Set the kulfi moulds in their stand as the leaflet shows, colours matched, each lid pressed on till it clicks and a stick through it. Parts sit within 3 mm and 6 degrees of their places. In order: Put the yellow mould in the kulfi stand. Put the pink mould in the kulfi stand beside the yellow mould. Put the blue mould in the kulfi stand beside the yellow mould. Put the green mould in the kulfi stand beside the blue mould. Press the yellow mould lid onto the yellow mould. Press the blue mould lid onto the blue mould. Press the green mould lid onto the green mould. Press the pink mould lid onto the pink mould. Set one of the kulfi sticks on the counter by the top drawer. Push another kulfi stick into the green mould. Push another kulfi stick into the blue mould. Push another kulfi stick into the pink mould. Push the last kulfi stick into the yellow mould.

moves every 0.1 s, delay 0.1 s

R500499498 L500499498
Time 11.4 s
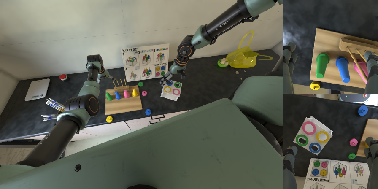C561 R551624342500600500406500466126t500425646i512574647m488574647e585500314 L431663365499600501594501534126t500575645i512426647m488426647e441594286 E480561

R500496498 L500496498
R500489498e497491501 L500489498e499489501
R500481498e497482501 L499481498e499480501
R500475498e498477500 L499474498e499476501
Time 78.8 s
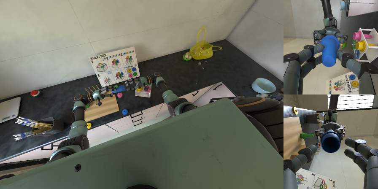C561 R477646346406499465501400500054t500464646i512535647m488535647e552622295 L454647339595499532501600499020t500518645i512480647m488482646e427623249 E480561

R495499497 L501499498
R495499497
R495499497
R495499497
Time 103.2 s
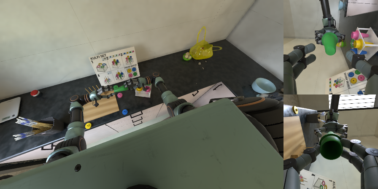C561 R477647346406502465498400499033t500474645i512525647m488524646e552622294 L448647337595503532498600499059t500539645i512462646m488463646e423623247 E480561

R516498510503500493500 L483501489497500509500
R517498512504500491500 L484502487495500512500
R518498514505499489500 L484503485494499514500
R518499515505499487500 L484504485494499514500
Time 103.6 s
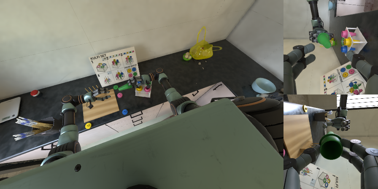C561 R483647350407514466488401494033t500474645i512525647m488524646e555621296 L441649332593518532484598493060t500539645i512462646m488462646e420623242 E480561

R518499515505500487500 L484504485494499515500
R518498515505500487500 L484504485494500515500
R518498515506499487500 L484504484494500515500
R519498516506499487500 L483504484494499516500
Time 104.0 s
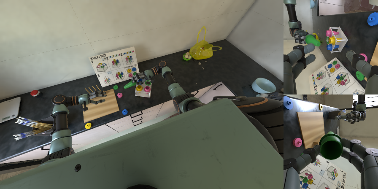C561 R491647358412534467468406487033t500474645i512525647m488524646e559619301 L434652326586541530462591484060t500539645i512462646m488462646e416624235 E480561

R518498516505500487500 L484504485494499516500
R517498515505500487500 L485504485494500515500
R516499514506499487500 L484504485494500515500
R515500513506499487500 L484505485494499515500
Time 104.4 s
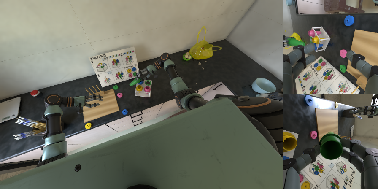C561 R499647365421554470451416479033t500474645i512525647m488524646e561615306 L426655320573563526442578476060t500539645i512462646m488462646e412623230 E480561

R513500512505500487500 L483508484494499515500
R512501510505500487500 L482510483494500514500
R512502510506500487500 L481512482494500513500
R512502510506499487500 L481514481495499513500
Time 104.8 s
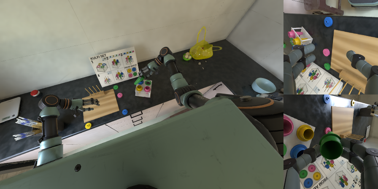C561 R505649371434570474435429472033t500474645i512525647m488524646e560613309 L418660313557580520427561469060t500539645i512462646m488462646e410623226 E480561

R511501510505499487500 L480516481495499513500
R511500509505500487500 L480516482495500513500
R511501510506500487500 L480516481494500513500
R511501510506499487500 L481516481494500513500
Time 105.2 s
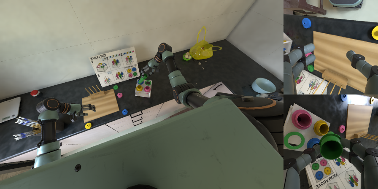C561 R510650376449584480423446467033t500474645i512525647m488524646e558611311 L408667305540591514417542464060t500539645i512462646m488462646e409623221 E480561

R512502510505499487500 L481516482495500513500
R512502510505500487500 L481516482495499513500
R510503508505500487500 L482516482495499513500
R508505506506500487500 L482516483495500513500
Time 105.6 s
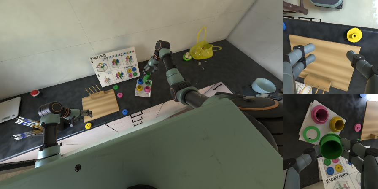C561 R515652381467593487414464463033t500474645i512525647m488524646e554609313 L399675297522597507411522461060t500539645i512462646m488462646e410623217 E480561

R504506504506499487500 L485519485496500511500
R502507501505499488500 L490520488497499508500
R501507500504500490500 L493521491498499506500
R501506500504500491500 L495520495498500505500
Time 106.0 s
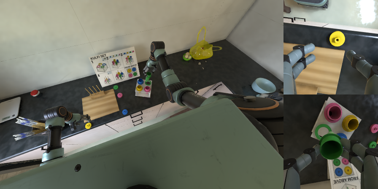C561 R518655383485599494410484460033t500474645i512525647m488524646e549609312 L392684291507600501409507459060t500539645i512462646m488462646e413624214 E480561

R501505500503500492500 L497518496
R501504500503500493500 L498514497500500503500
R501503499502500495500 L499511497
R501502499501500497500 L500507498499500501500
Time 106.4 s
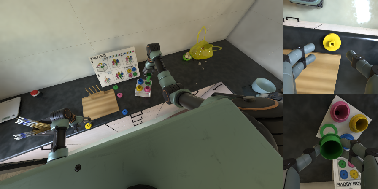C561 R518658383497600498409497459033t500474645i512525647m488524646e544610310 L390692290502600500409502459060t500539645i512462646m488462646e417626214 E480561

R501501499 L500503499499500501500
hold
R501499499501500500500
hold
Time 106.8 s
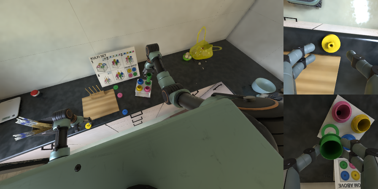C561 R518659383498600499409498459033t500474645i512525647m488524646e543610310 L390693290501600499409501459060t500539645i512462646m488462646e418626215 E480561

hold
L500500498
R500502499 L500502499
R501504499 L501504499
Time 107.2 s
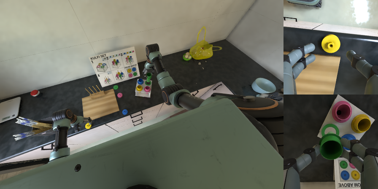C561 R518659383498600500409498459033t500474645i512525647m488524646e543611310 L390694289501600499409501459060t500539645i512462646m488462646e418626215 E480561

R501505499 L501504499501500500500
R501505499 L500505499501499499500
R501504499 L500505499
R501504499 L500504499
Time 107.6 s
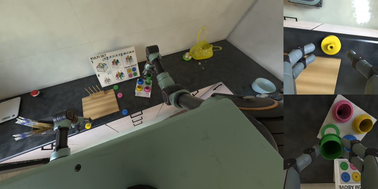C561 R518661383498600499409498459033t500474645i512525647m488524646e543611310 L390696289502600499409502458060t500539645i512462646m488462646e418626215 E480561

R501504499 L500504498501500500500
R501505499500499499500 L500504499
R500505499 L500505499
R500504499500500500500 L501505499
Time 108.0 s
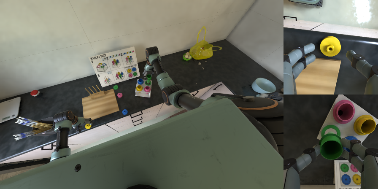C561 R518664383499600499409499458033t500474645i512525647m488524646e543611310 L390699289502600500409502458060t500539645i512462646m488462646e418626215 E480561

R501504500 L501505499
R501505499 L501504500
R501504499 L501504500
R501505499 L501505499
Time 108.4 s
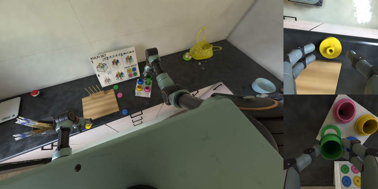C561 R518666384499600499409499459033t500474645i512525647m488524646e543611310 L390701289502600500409502458060t500539645i512462646m488462646e419626216 E480561

R501504499 L500505498
R501504499500500500500 L500504499
R501505499 L501504499
R501505500 L501504499
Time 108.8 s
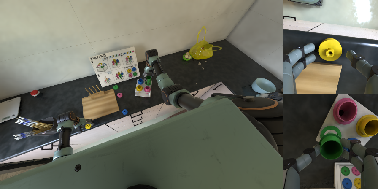C561 R518669384499600499409499459033t500474645i512525647m488524646e543611310 L390703289502600500409502458060t500539645i512462646m488462646e419627217 E480561

R501504499 L501503499
R500504499
R500505498
R500504499
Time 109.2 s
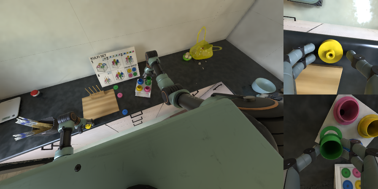C561 R518671384499600499409499459033t500474645i512525647m488524646e543611310 L390705289502600500409502458060t500539645i512462646m488462646e420627217 E480561

R501504499
R501504499
R501505499
R501505499
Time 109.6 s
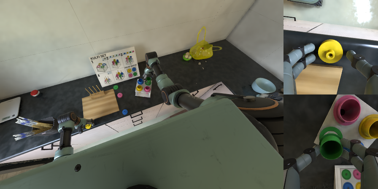C561 R518674384499600499409499459033t500474645i512525647m488524646e543610310 L390705289502600500409502458060t500539645i512462646m488462646e420627217 E480561

R501504499
R501505498
R501505498
R500504499
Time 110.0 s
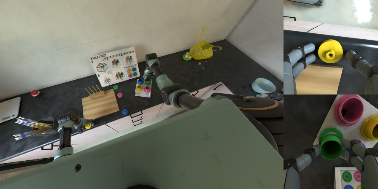C561 R518676384499600499409499459033t500474645i512525647m488524646e543610310 L390705289502600500409502458060t500539645i512462646m488462646e420627217 E480561

R500504499
R501505499
R501504499
R501504499
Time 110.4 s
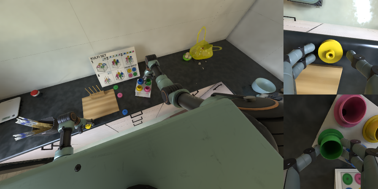C561 R518679384499600499409499459033t500474645i512525647m488524646e542610310 L390705289502600500409502458060t500539645i512462646m488462646e420627217 E480561

R501504499
R500504499
R500504499
R501503499i500490497m500493499
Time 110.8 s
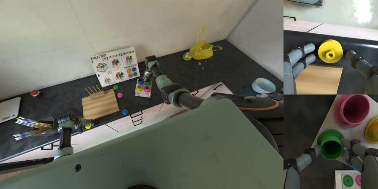C561 R518681384499600499409499459033t500474645i512525647m488524646e542610311 L390705289502600500409502458060t500539645i512462646m488462646e420627217 E480561

R501501499
R501501499
hold
R501500499
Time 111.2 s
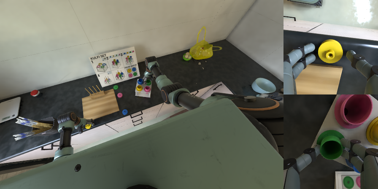C561 R518682384499600499409499459033t500474645i512525647m488524647e542609311 L390705289502600500409502458060t500539645i512462646m488462646e420627217 E480561

R501501499
hold
R501499499
hold
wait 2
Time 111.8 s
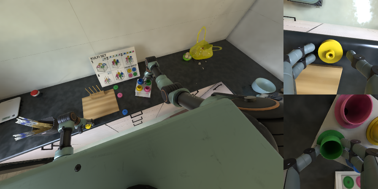C561 R518682384499600499409499459033t500474645i512525647m488524647e542609311 L390705289502600500409502458060t500539645i512462646m488462646e420627217 E480561

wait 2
Rt500508498i500493498m500494499
Rt500502500i500498500m500498500
Rt500499500i500501500m500501500 L501500499
Rt500498500i500502500m500502500
Rt500497500i500503500m500504500
Rt500496500i500504500m500505500
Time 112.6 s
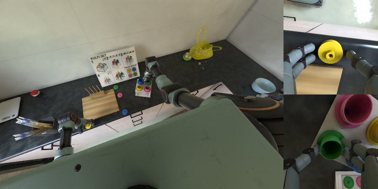C561 R518683384499600499409499459038t500471646i512528647m488527647e542609311 L390705289502600500409502458060t500539645i512462646m488462646e420627217 E480561

Rt500493500i500507500m500508500
hold
L500499499
hold
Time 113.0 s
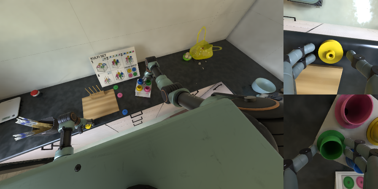C561 R518683384499600499409499459051t500465646i512533647m488533647e542609311 L390705289502600500409502458060t500539645i512462646m488462646e420627217 E480561

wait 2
L501500499
hold
L501500499
L500500499
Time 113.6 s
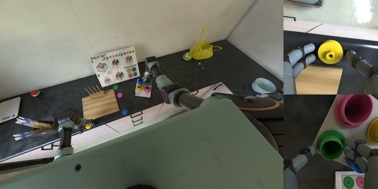C561 R518683384499600499409499459052t500465646i512534647m488534647e542609311 L390705289502600500409502458060t500539645i512462646m488462646e420627217 E480561

L500500499
L501500499
L501501500
hold
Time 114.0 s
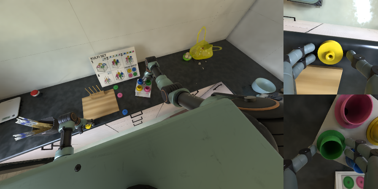C561 R518683384499600499409499459052t500465646i512534647m488534647e542609311 L390706289502600500409502458060t500539645i512462646m488462646e420627217 E480561

hold
L501500499
hold
L501499499
hold
hold
L500499499
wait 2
Lt500499500i500501500m500501500
L500499500t500495500i500505500m500505500
L500500500499500501500
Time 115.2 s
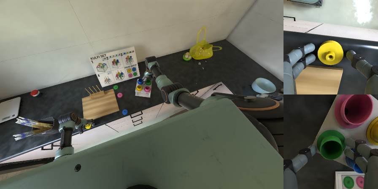C561 R518683384499600499409499459052t500465646i512534647m488534647e542609311 L390706289502600500409502458060t500539645i512462646m488462646e420627217 E480561

Lt500495500i500505500m500505500
Lt500495500i500505500m500505500
Lt500495500i500505500m500505500
Lt500495500i500505500m500505500
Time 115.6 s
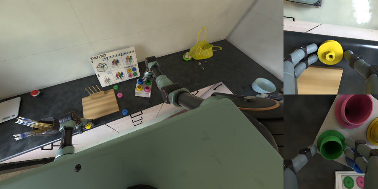C561 R518683384499600499409499459052t500465646i512534647m488534647e542609311 L390706289502600499409501458048t500533645i512468646m488468646e420627218 E480561

Lt500495500i500505500m500505500
Lt500499500i500501500m500505500
Lt500497500i500502500m500502500
Lt500490498i500507499m500506499
Lt500483495i500512497m500511497
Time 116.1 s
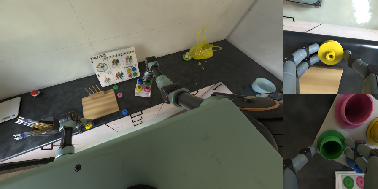C561 R518683384499600499409499459052t500465646i512534647m488534647e542609311 L390706289501600499409501458043t500531646i512471647m488471647e420627218 E480561

Lt500482494i500513496m500513496
Lt500482494i500515496m500515496
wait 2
R501495499 L500497500t500483495
R501491498500500501500 L500495500
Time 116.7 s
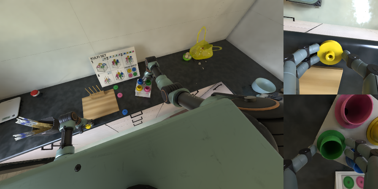C561 R518682384499600499409499459052t500465646i512534647m488534647e542609311 L390706289502600499409501458039t500529645i512472646m488472646e420627218 E480561

R501488498499500502500 L500492500
R500485498499500502500 L501490499
R500481497499500504500 L501488499500499500500
R499480495498500506500 L500487500500498500500
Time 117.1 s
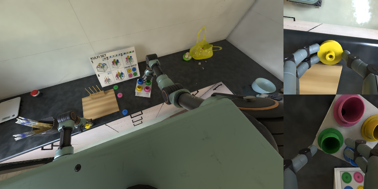C561 R518676383495600498409495459052t500465646i512534647m488534647e544611310 L390702290502600499409501458039t500529645i512472646m488472646e420627217 E480561

R498479494496500509500 L500486501500497500500
R497478493495501512500 L501485503500496500500
R497479492494501513500 L501485504500494500500
R497480490494501514500 L501485505500492500500
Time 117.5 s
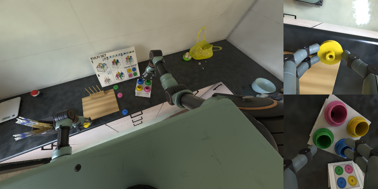C561 R516667381481598493411480460052t500465646i512534647m488534647e548611310 L390697291501600499412501453039t500529645i512472646m488472646e419627217 E480561

R495481489494501515500 L501486505500492500500
R495482488494501515500 L501486506500491500500
R494485486494500515500 L500487506500491500500
R492488485494500515500 L500487506500491500500
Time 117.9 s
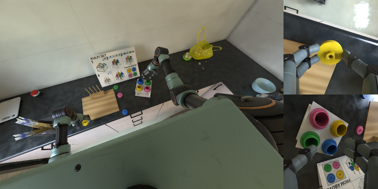C561 R513659376460591485417458464052t500465646i512534647m488534647e554612310 L390691294501600500418501442039t500529645i512472646m488472646e418626218 E480561

R492489484494501515500 L500488505500491500500
R492490484494501515500 L500488506500491500500
R492491483494501515500 L500487506500491500500
R492491484494500515500 L500488507500491500500
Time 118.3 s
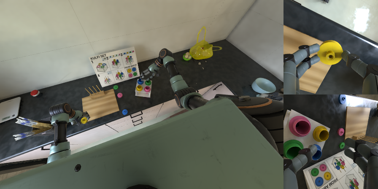C561 R508654369439576477430435470052t500465646i512534647m488534647e562615306 L390685297501600500428501430039t500529645i512472646m488472646e417626221 E480561

R491491484494500515500 L500489508500491500500
R491492484494501515500 L500490508500491500500
R490493482494501515500 L500490508500491500500
R490494482494501515500 L500490508500491500500
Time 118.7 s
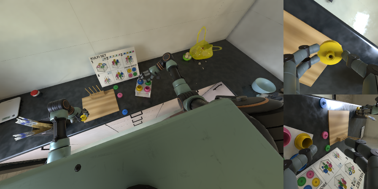C561 R505651362425560472444420477052t500465646i512534647m488534647e565617303 L389682300502600500438501422039t500529645i512472646m488472646e417626224 E480561

R490494482494501515500 L500490508500491500500
R490496482494501515500 L500491509500491500500
R490497483495500514500 L500491509500491500500
R490498482494500515500 L500491509500491500500
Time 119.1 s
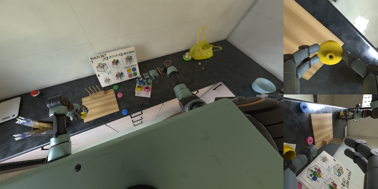C561 R500648355414540469463408485052t500465646i512534647m488534647e567620298 L389678305502600500449501414039t500529645i512472646m488472646e417625229 E480561

R489497482494501515500 L499491509500491500500
R489497482495501514500 L499491508500491500500
R491498484495500512500 L500492507500492501500
R493498485495500511500 L500493506500493501500
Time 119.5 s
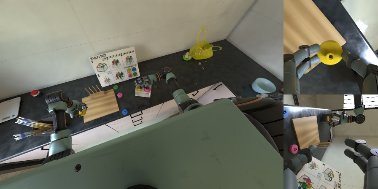C561 R495647348407518467484402493052t500465646i512534647m488534647e566622292 L389674309502600500461501408039t500529645i512472646m488472646e416624234 E480561

R494498488497501510500 L501493505500494500500
R495498490497501508500 L501494504500495500500
R496499492498500506500 L500496503500497500500
R497499494499500504500 L500497502501498500500
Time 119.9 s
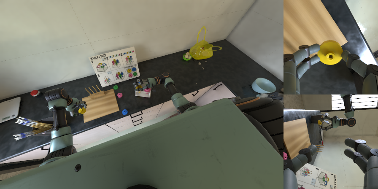C561 R492646343405503467497400498052t500465646i512534647m488534647e564624289 L389672311501600500469500405039t500529645i512472646m488472646e417624237 E480561

R498499496499500502500
L500499499500499500500
hold
hold
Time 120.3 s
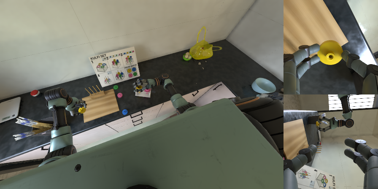C561 R491646342405500467500400499052t500465646i512534647m488534647e563625288 L389672312501600500471501404039t500529645i512472646m488472646e417624238 E480561

hold
B500500495
B500500485
B500500474
B500500464
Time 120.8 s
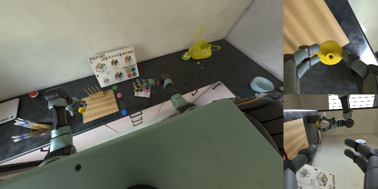C561 R491646342405500467500400499052t500465646i512534647m488534647e564625288 L389672312501600500471501404039t500529645i512472646m488472646e417624238 E480561

B500500454
B500500446
B500500437
B500500432
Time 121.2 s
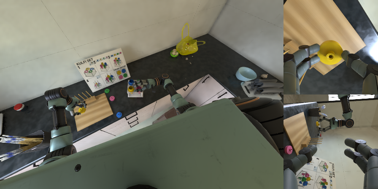C561 R491646342405500467500400499052t500465646i512534647m488534647e564625288 L389672312501600500471501404039t500529645i512472646m488472646e417624238 E480561

B500500429
B500500425
B500500422
B500500422
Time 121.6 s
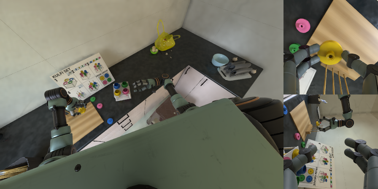C561 R491646342405500467500400499052t500465646i512534647m488534647e564625288 L389672312501600500471501404039t500529645i512472646m488472646e417624238 E480561

B500500422
B500500424
B500500430
B500500435
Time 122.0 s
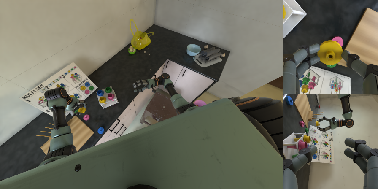C561 R491646342405500467500400499052t500465646i512534647m488534647e563625288 L389672312501600500471500404039t500529645i512472646m488472646e417624237 E480561

B500500444
B500500451
B500500461
B500500470
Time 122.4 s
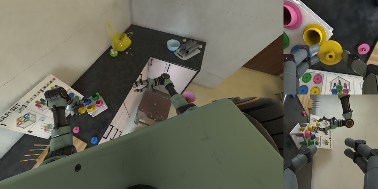C561 R491646342405500467500400499052t500465646i512534647m488534647e563625288 L389672312501600500471500404039t500529645i512472646m488472646e417624238 E480561

B500500480
B500500491
hold
hold
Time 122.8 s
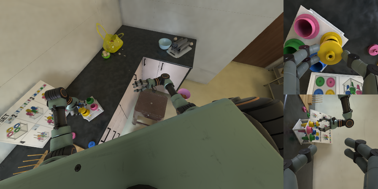C561 R491646342405500467500400499052t500465646i512534647m488534647e563625288 L389672312501600500471500404039t500529645i512472646m488472646e417624238 E480561

hold
E513499
E539497
E574494
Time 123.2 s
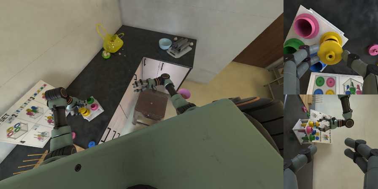C561 R492646343405500468500400499052t500465646i512534647m488534647e564625288 L390672313501600500470501405039t500529645i512472646m488472646e417624238 E481561

E605491
E625489
E630489
E620490
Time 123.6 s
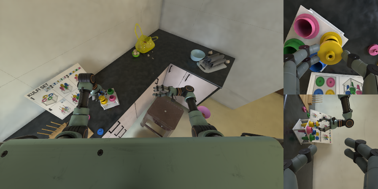C559 R534647337400500507500400499052t500465646i512534647m488534647e579625259 L428672349501600500436501423039t500529645i512472646m488472646e425624270 E504559

E596492
E561495
hold
hold
